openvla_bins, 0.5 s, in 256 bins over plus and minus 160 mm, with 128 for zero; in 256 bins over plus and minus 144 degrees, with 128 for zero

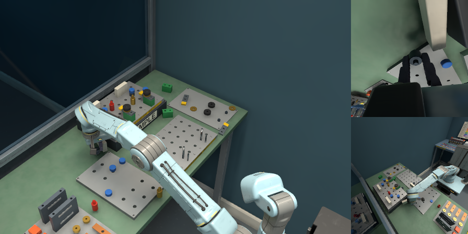R -334 135 1577, -3 75 66, 90 -27 35, 24. Base. Camera 2070, 4 -75 -66

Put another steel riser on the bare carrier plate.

200 79 124 128 128 128 49 128 128 128
